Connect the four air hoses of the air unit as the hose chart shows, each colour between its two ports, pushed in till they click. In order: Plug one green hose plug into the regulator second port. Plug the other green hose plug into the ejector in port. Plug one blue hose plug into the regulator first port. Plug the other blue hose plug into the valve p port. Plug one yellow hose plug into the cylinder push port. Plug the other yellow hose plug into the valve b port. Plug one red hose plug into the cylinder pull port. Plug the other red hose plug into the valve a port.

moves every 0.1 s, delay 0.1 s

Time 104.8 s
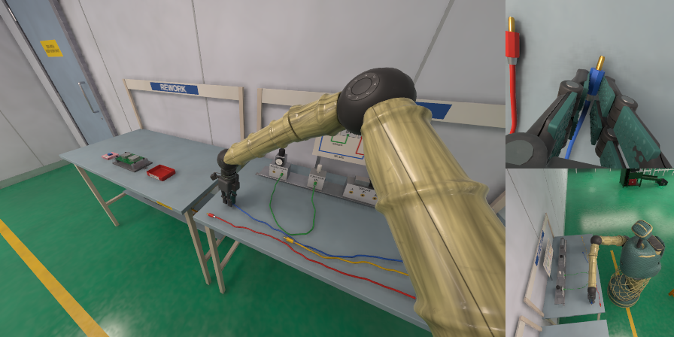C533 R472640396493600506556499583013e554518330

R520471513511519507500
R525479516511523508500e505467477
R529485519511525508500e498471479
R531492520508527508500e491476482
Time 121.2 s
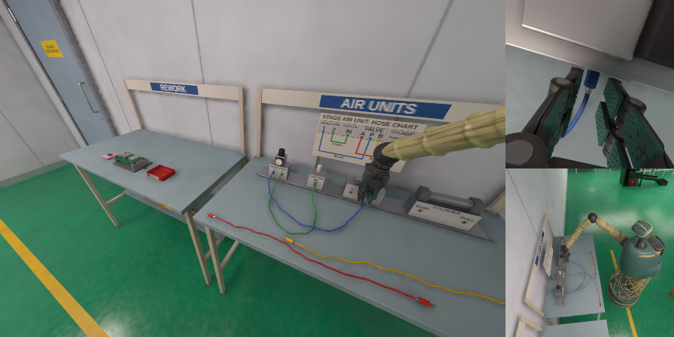C533 R628631393503600507589500455027e625502292

R514474472505509499500e504474466
R523481462506513498500e504473460
R531489456507516498500e500472460
R534494453508518498500e496472462
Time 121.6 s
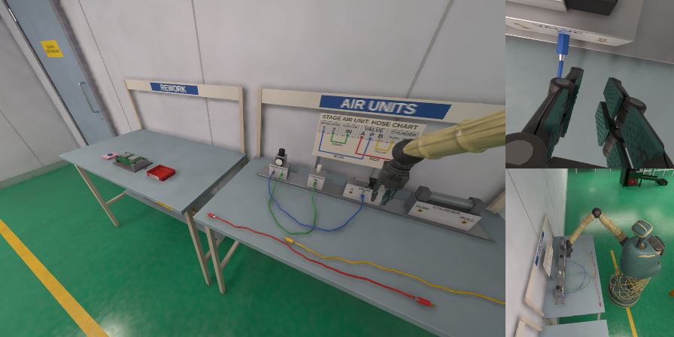C533 R635623381507599514582502442027e626493280

R536496452508518498500e492474467
R537498451508518497503e489476471
R538500451507519498500
R537502450505519499504
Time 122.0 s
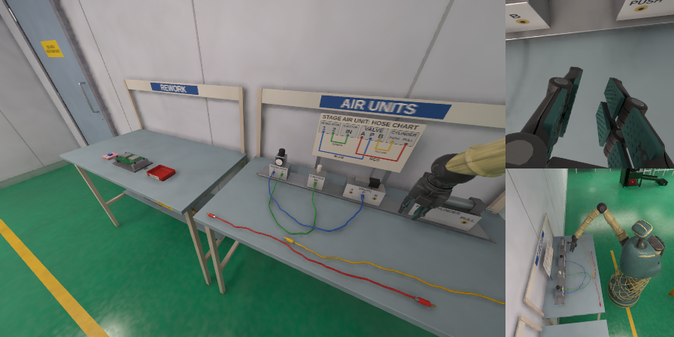C533 R653622358516596524560510421030e623481262

R537503451504519499500
R537504451504519499504
R536505452503519500500
R537506451502518501505e501496487
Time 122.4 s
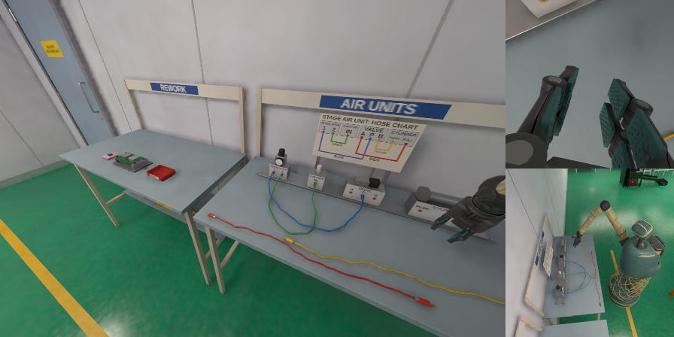C533 R670624337523594525536516408037e620476256

R537507451502519501500e505499486
R536508452502519501504
R536508452501519501500
R536508452501518502505
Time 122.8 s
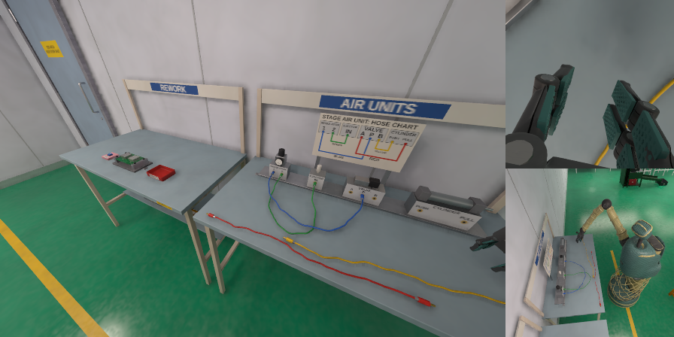C533 R683626318527594522512519403046e622476250

R537509451501518502500
R537509451501519502504
R534508455501517502500
R530506460501515501500
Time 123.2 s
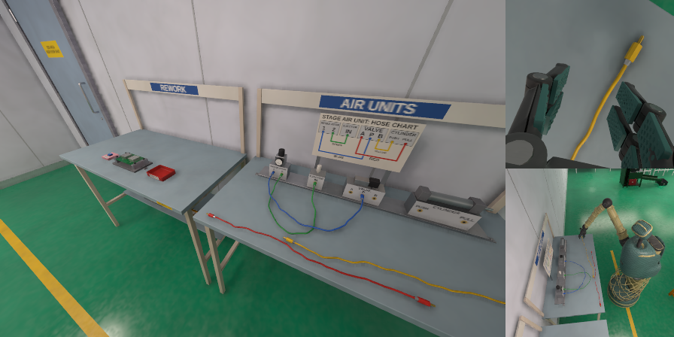C533 R699630298528594517485522404055e628478243

R522505471500511501500
R514503482500507500500e506504494
R506501491500504500500e503502497
Re500500501
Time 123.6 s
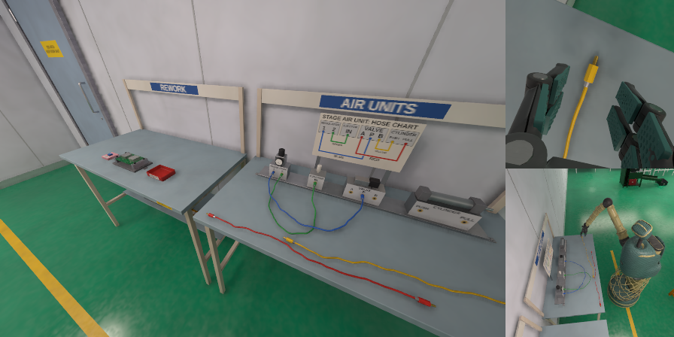C533 R708632286529595514471523407055e633480237

hold
hold
hold
hold
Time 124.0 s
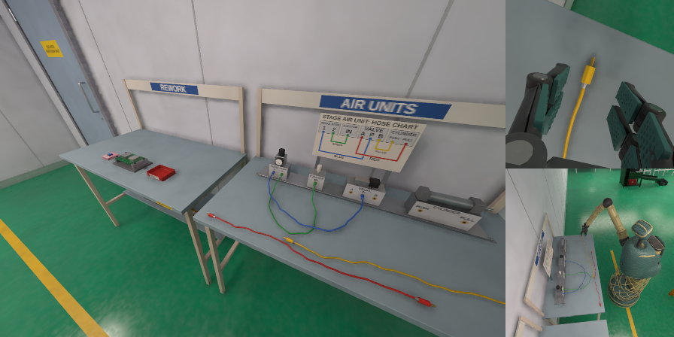C533 R708632286529595513470522407055e633480237

R500502502498500502495
R501505505496500505479
R503511507494501509500
R504516508492502513469
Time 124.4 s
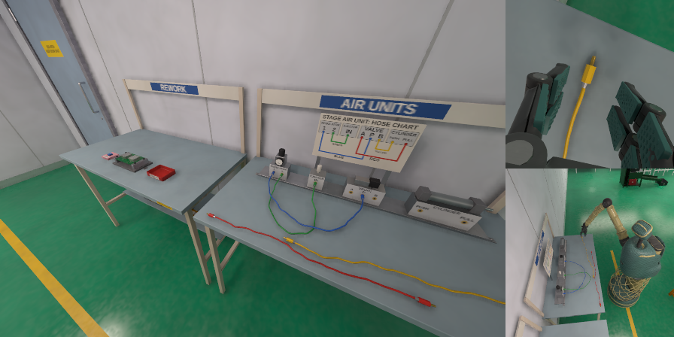C533 R709635288522597508469515406055e638483237

R504519508492502513500e529527501
R503518507493501510467
R501515504496500506500
R500512502498500503500
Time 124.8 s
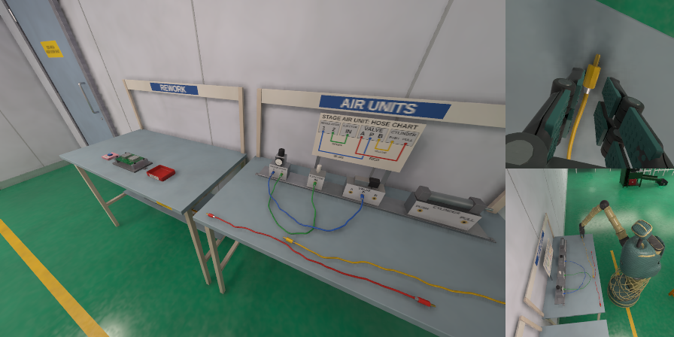C533 R710642290508600498466501406022e645492239

R499508501
R499506501
R499504500
R499502500
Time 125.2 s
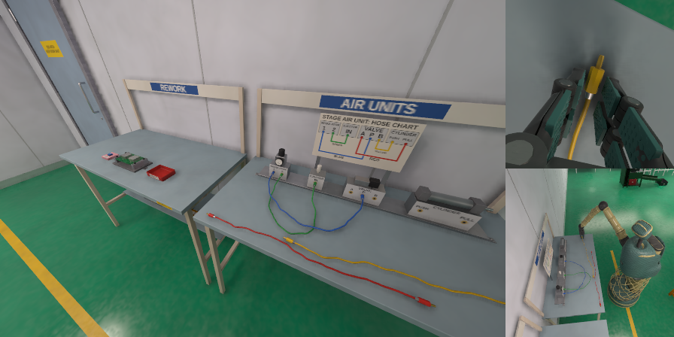C533 R710646291506600497465499406022e649495241

hold
R499499500
R499499500500500500478
hold
hold
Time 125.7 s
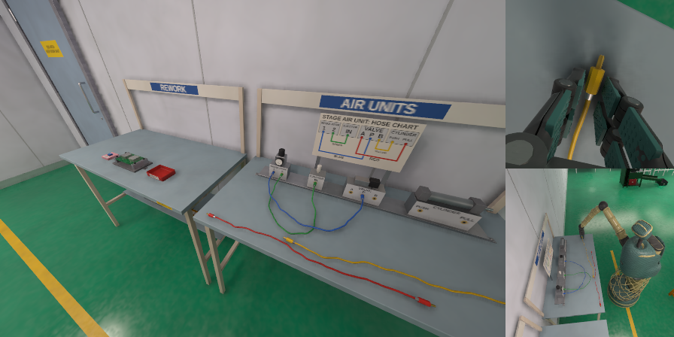C533 R710646291506600497465500406019e649495241

hold
hold
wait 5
R499493500
R498486501501499499500
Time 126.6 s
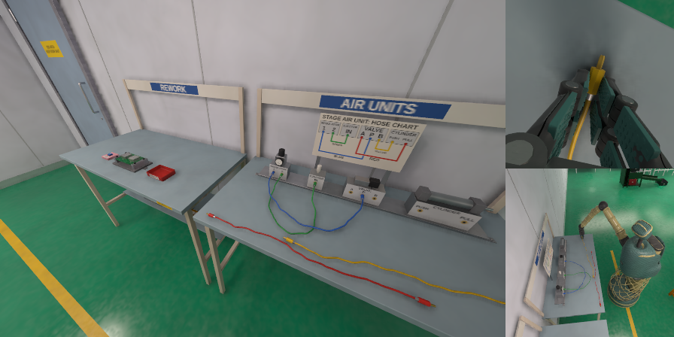C533 R710646291506600497465500406013e649495241

R496476505501496497500
R492470509502493496500e483481491
R487468518503488493500e479478492
R482472526505482489500
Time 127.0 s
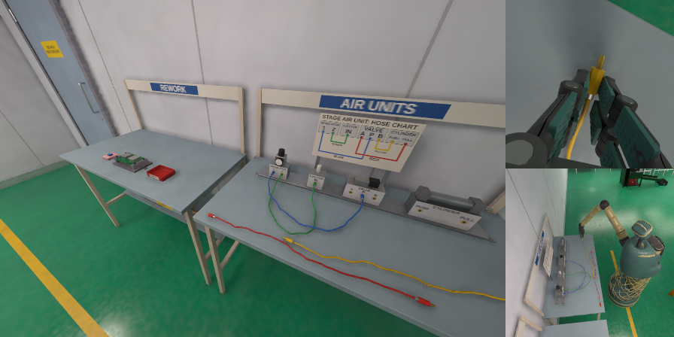C533 R708636293511599501473504404013e642487237

R478480533505477488500
R475487537505474488500
R473492539503473489500
R471495542501471491500
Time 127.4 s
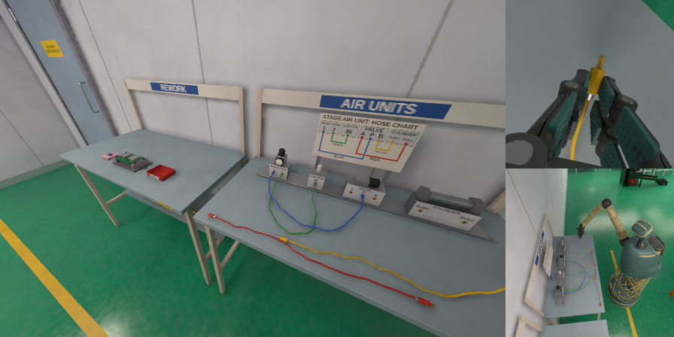C533 R699628308526596514509512401013e631480243

R470497543498471494500e496500511
R470500542496471496500e506505504
R470502543494470498500
R470505543493470501500
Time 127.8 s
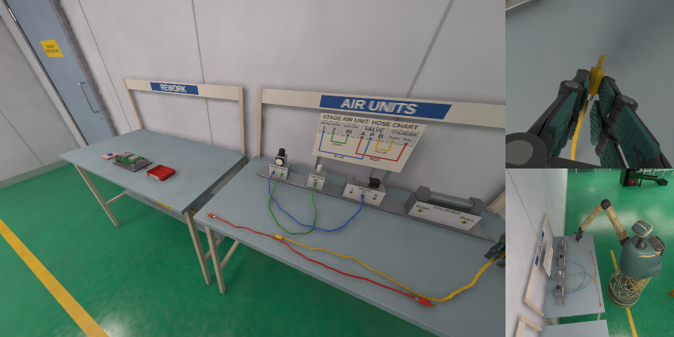C533 R687627324527594521546507411013e630480247

R471507543492471503500
R475509541491473505500
R482511540490478506500
R488512539491482507500e531540518
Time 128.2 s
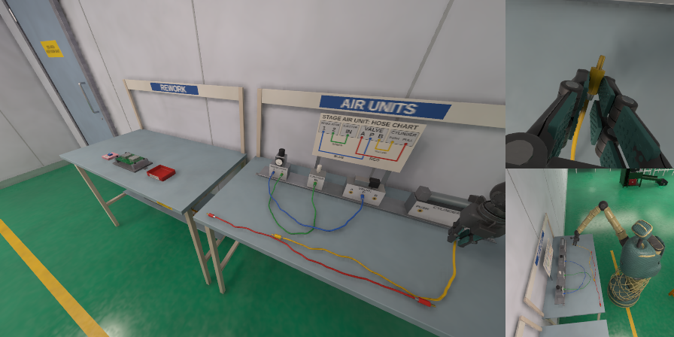C533 R675630342515597518579499438013e642490249

R497511535493488506500e523536521
R504508529495493504500e514528522
R505505521497497502500e507519518
R503503513498499501500
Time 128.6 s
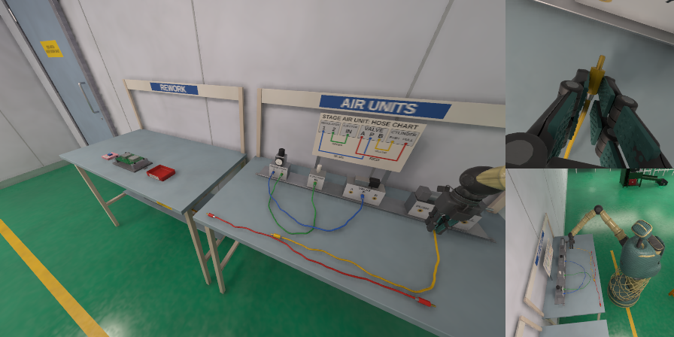C533 R673635357504600508589500455013e651505258

R501501506
hold
hold
hold
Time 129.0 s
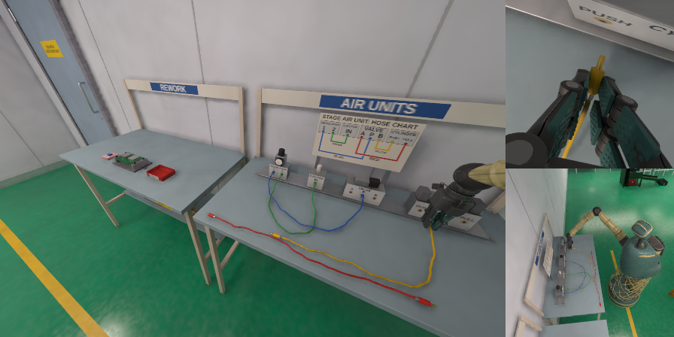C533 R674636361503600506590500456013e652508261

R499499502
R500499505
R500499509
R501499512
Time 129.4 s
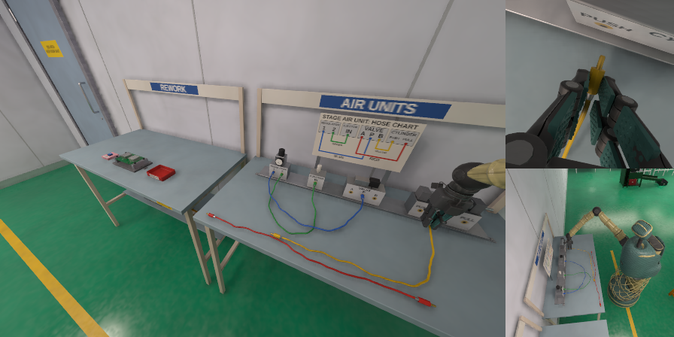C533 R674636362503600506590500456013e652508262

R502499513
R502499512
R503498511
R503499510
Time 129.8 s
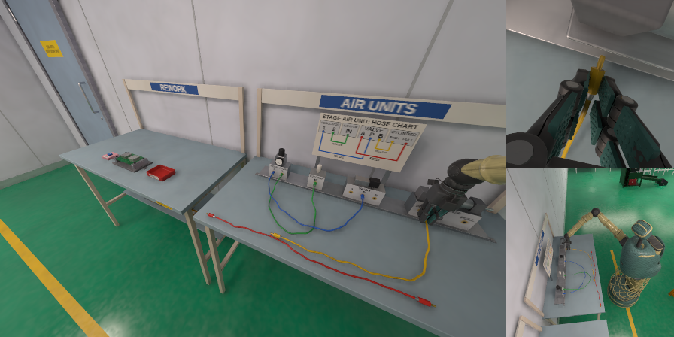C533 R675635368503600506590500456013e651510267

R503499510
R504497510
R505497510
R504497509
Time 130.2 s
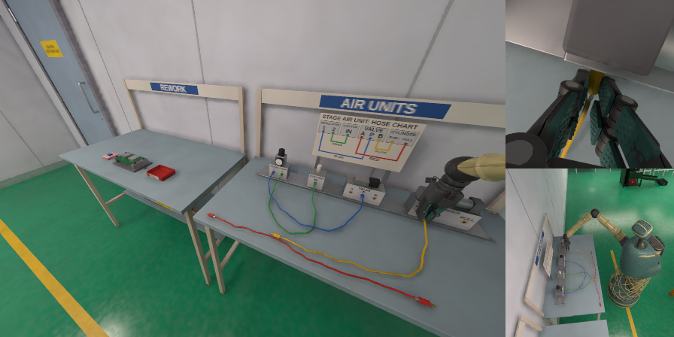C533 R676636371502600505590500456013e651512270

R505497510
R504497508
hold
hold
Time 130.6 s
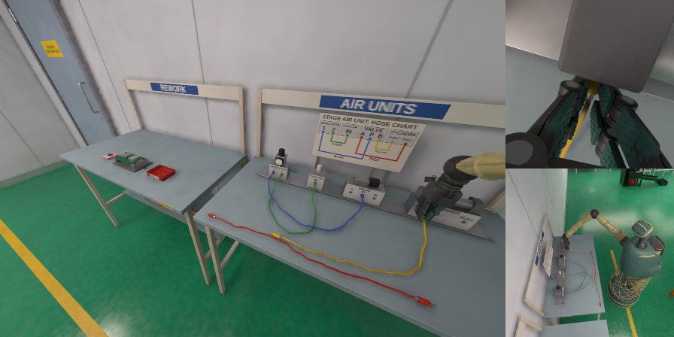C533 R677636372502600504590500456013e651513271

R501497502
R499498498e502496492
R498498498
hold
R499497498
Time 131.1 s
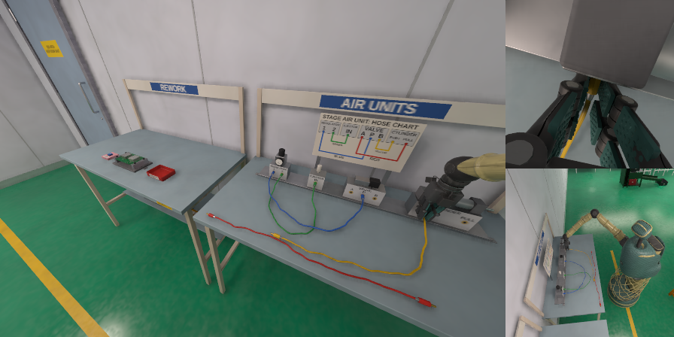C533 R677636371503600506590500456013e651512269

hold
R499497498500500500513
hold
hold
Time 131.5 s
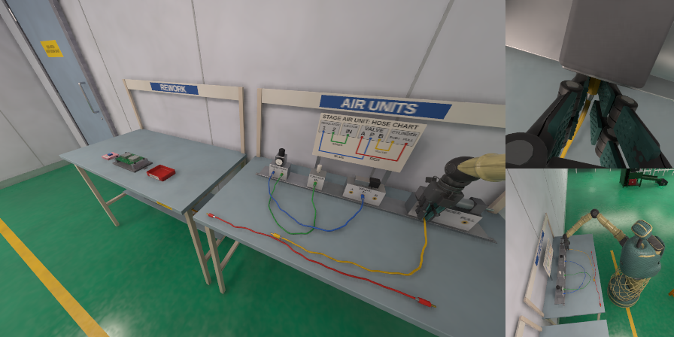C533 R677636371503600506590500456015e651513269

R500499500
R500500501
R498495500
R495488498501500499500
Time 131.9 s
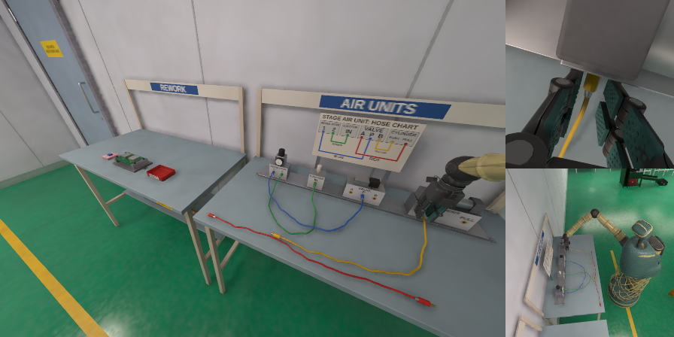C533 R677635371503600506590500456027e651512269

R488478495501498499500
R480473492501495498500
R467474491503491497500e489474481
R455480490504488495500e486472481
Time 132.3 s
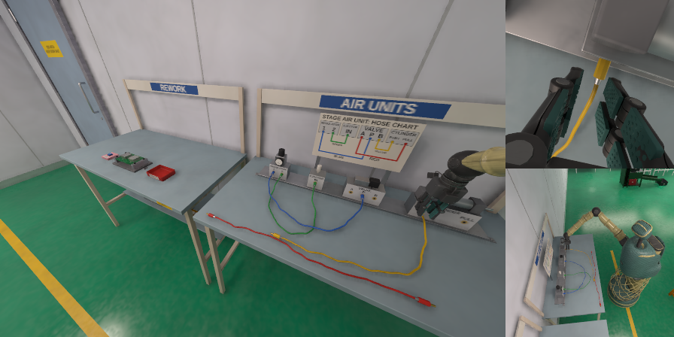C533 R672628369504600508591499459027e648506265

R446488491505485494500
R441494492505483494500
R438497493505482494500e475474497
R437497493505481494503e473476499
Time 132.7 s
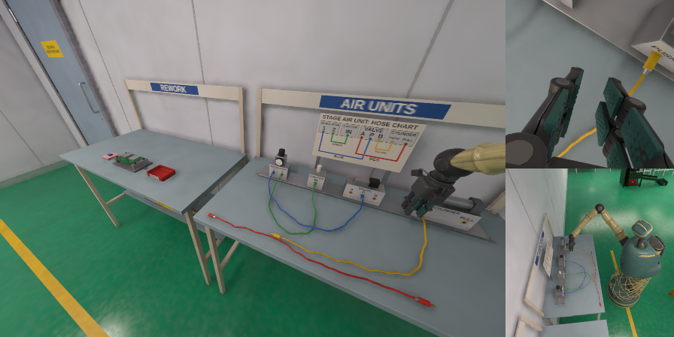C533 R651622365510598516598494479027e640493259

R437498492504481495500e470477503
R438500492503482496504e469478506
R437502493503482496500e468480509
R437502493502481496504
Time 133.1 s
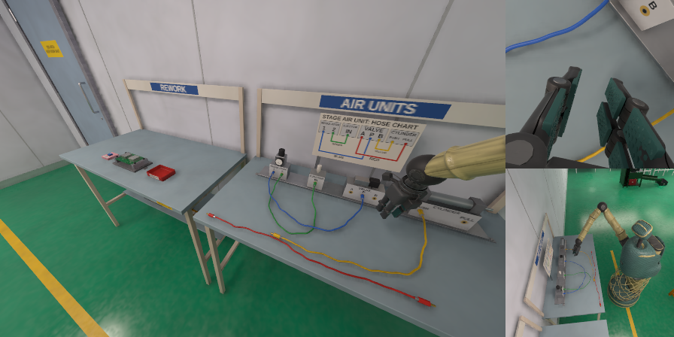C533 R624621362512596526599486506031e627482261

R437503493501481497500
R437504493501482498504e466487514
R438506493500482498500e468490515
R438506492500481498504e468492515
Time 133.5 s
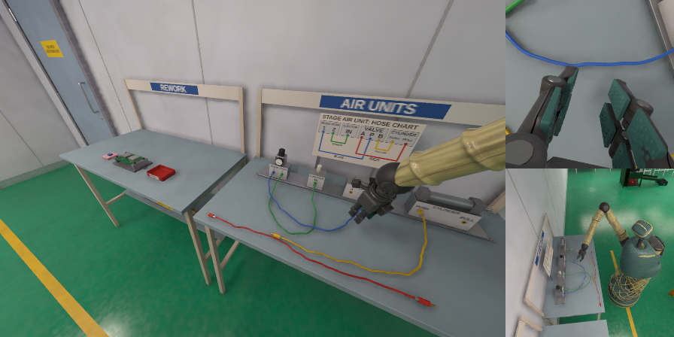C533 R594623358509594532592480535039e606473268

R437507492499481499500e469494516
R436507492499481499504e470497517
R437508493499482499500e472499517
R438508493499482499504e472500518
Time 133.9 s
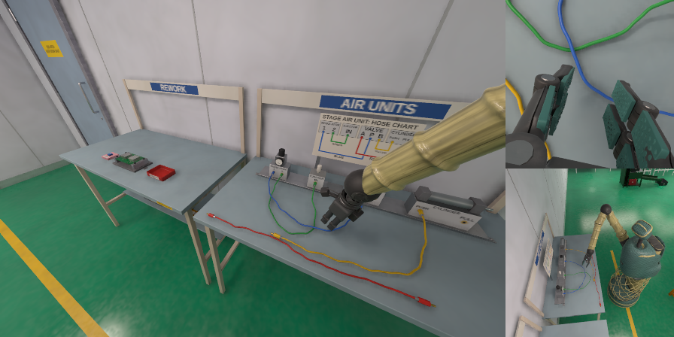C533 R571626355504594533580478556047e594471274

R438507493499482499500e473501518
R438507493499481499504e473503517
R442507493499483499500e476505516
R448506494499485499500e481506516
